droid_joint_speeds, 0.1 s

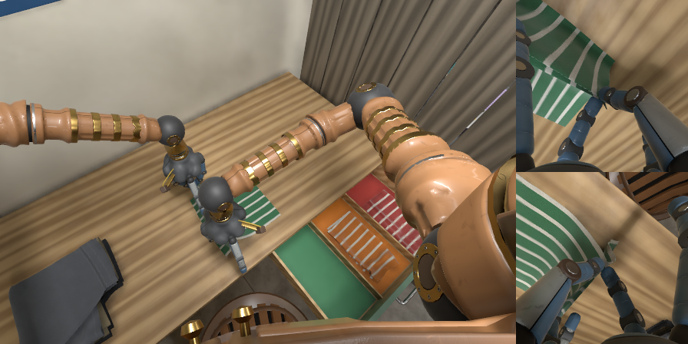R joints 26 71 -118 126 57 -80 5, 391 5 945, 0 0 -100, -21 98 0, 0, tips 0 -9 180, 115 0 177, 1 11 180, -115 0 177. L joints 29 88 -122 102 80 -59 -1, 615 93 944, 0 0 -100, -21 98 0, 1, tips 0 7 179, 126 0 173, 0 -13 179, -115 0 177. Torso joints 509. Base. Head -15 57. Camera 106 -17 1740, 52 -14 -84, -26 -97 0

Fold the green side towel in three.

[0.11, 0.09, 0.00, 0.12, 0.04, -0.02, -0.06, 1.00, 0.000, 0.000, 0.000, 0.000, 0.000, 0.000, 0.000, 0.000, 0.000, 0.000, 0.000, 0.000, -0.03, 0.02, 0.11, 0.04, 0.02, -0.09, 0.05, 1.00, 0.000, 0.000, 0.000, 0.000, 0.000, 0.000, 0.000, 0.000, 0.000, 0.000, 0.000, 0.000, 0.063, 0.000, 0.000, 0.00, 0.00, 0.00]
